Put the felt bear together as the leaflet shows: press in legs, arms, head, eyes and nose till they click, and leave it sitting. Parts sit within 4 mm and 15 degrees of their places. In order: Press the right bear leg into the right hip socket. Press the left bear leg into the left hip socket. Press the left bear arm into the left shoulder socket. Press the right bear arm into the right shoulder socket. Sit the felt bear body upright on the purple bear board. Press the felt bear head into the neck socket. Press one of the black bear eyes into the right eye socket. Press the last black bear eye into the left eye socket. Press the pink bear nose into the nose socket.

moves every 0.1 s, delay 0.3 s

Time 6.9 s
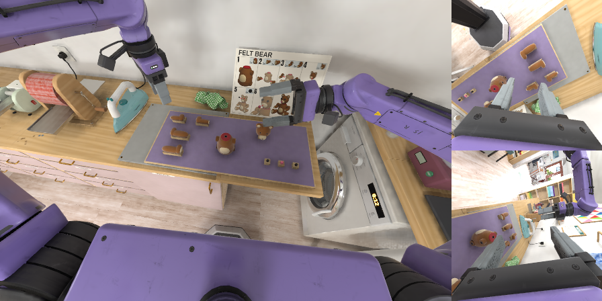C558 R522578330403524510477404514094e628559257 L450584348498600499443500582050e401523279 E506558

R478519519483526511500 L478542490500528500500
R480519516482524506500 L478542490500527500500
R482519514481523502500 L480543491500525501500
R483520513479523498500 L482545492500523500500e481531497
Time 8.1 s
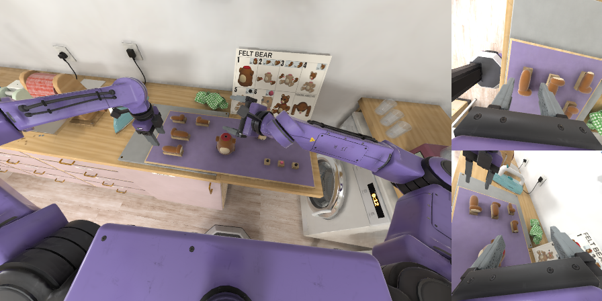C558 R502600348439547564523433570094e615583278 L433629340498600500515500599050e381551278 E506558

R498528492458506470500 L500512500
R499524491461505471500 L500506500
R500522492468504475500
R501521494475503480500
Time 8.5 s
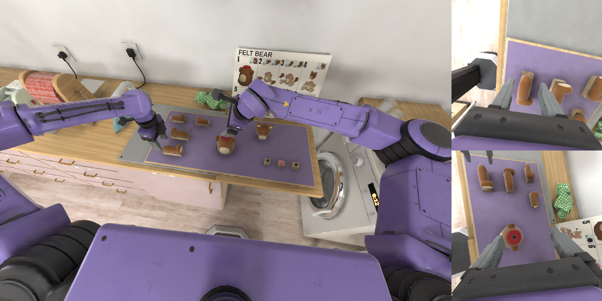C558 R500611347469588537516467593094e598569292 L433637340498600500516500599050e381553280 E506558

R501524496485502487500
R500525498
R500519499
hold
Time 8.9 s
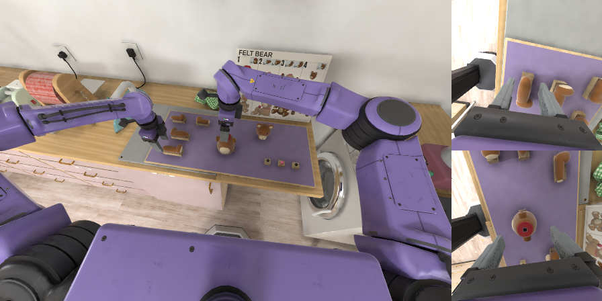C558 R500620345496600502515498599094e577561299 L433638340498600501516500599050e382553280 E506558

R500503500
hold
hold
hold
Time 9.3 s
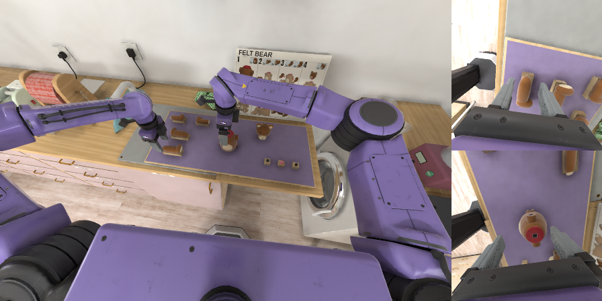C558 R500625344500600499516501599094e571562301 L433638340498600501516500599050e381553280 E506558

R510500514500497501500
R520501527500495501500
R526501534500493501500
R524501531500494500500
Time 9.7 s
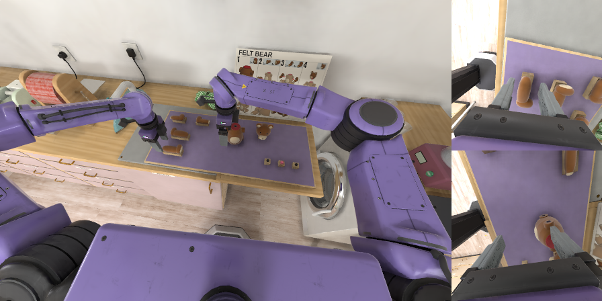C558 R500626345500600499516501599094e572563301 L433638340498600501516500599050e381553280 E506558

R516500520500496500500
R508499510500498500500
hold
hold
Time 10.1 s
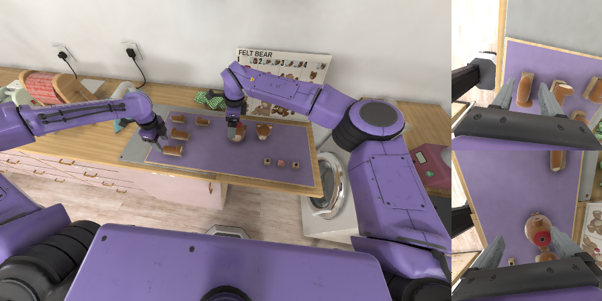C558 R507626355499600498509502600094e572563300 L433638340498600501516500599050e381553280 E506558

hold
hold
R508500510500497500500
R515500518500495499500
R515500518500495499500
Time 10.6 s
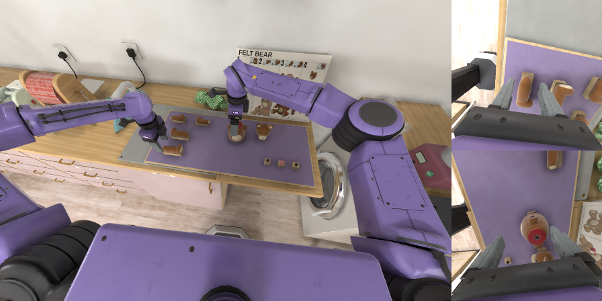C558 R508626356499600498508502600094e572563301 L433638340498600501516500599050e381553280 E506558

hold
hold
hold
hold
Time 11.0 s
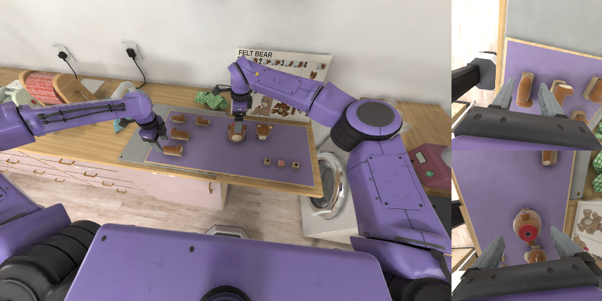C558 R512626361500600498503502600094e571563301 L433638340498600501516500599050e381553280 E506558

hold
R499517499 L500511499500501500500
R498536499 L500521499
R498552499500500501500 L499528498
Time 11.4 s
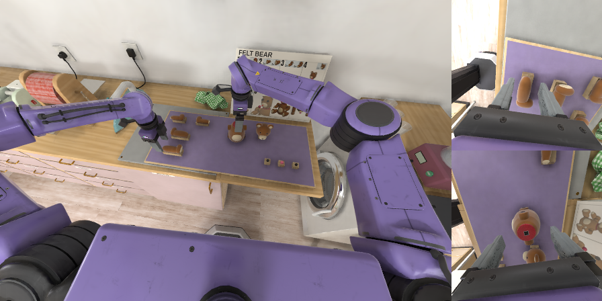C558 R512626361500600498503502600094e571563301 L433638340498600501516500599050e381553280 E506558

R498556500 L499525500
R499550500 L500517500501500500500
R500540500
R500524500501500500500
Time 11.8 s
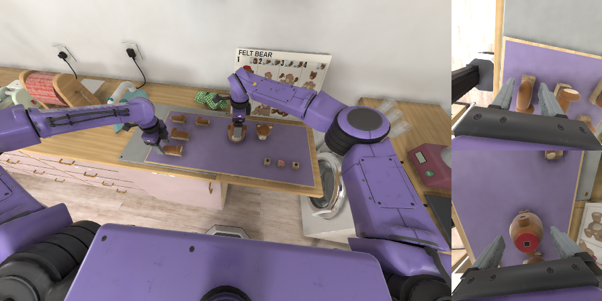C558 R512637361500600498503502600094e571568301 L433645340498600501516500599050e382555282 E506558

R500512499
hold
hold
hold
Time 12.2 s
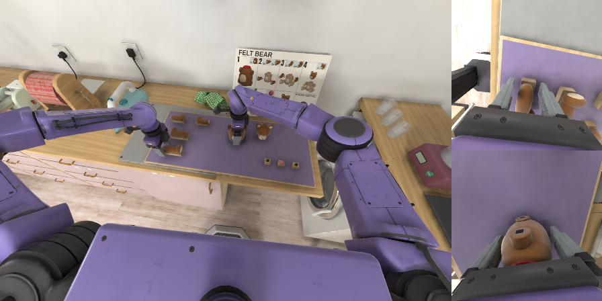C558 R512650361499600498503502600094e569576301 L433648340498600501516499599050e382556283 E506558

R500500500500500500460 L500500500500500500460
R500500500500500500460 L500500500500500500460
R500500500500500500460 L500500500500500500466
R500500500500500500490
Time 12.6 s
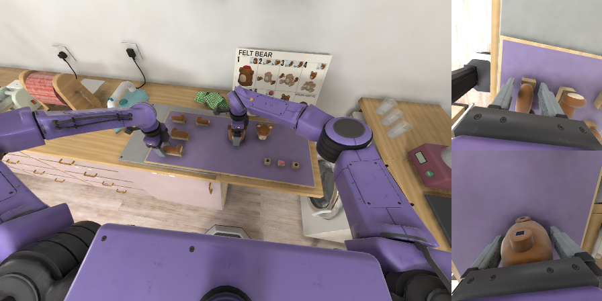C558 R512650361499600499503501600094e569576301 L433648340498600501516499599048e382556283 E506558

R500497499500500500490
R499481498500500502490
R497463494500500506500 L500497499
R491451485501501518500 L500482499
R484449473501502530500 L503464499501502500500e494493489
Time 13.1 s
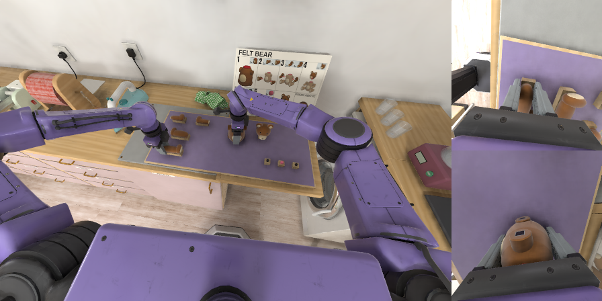C558 R512650361499600499502501600079e569576301 L433648340498600502516499599028e382556283 E506558

R480455464502503539500e571522476 L510446500503508497500e492492484
R480460460502504543500 L521437500505517494500e491493483
R481466462502504542500 L535440502508529488500
R483469465502504540500 L547447504511539484500
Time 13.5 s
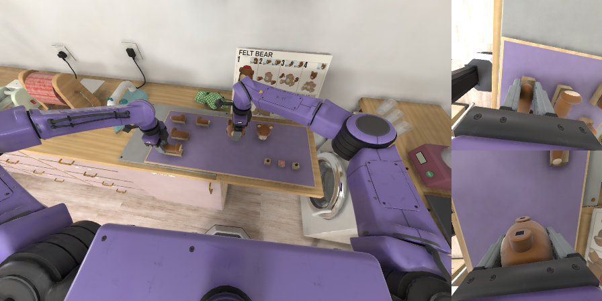C558 R509638357484599500503501600079e581572299 L433643340498600502517499599028e382555281 E506558

R485475471502503533500 L555456504513546481500
R489481478501502526500 L559461504515548479500
R494488487501501516500 L560463503515549478500
L561463502516549478500
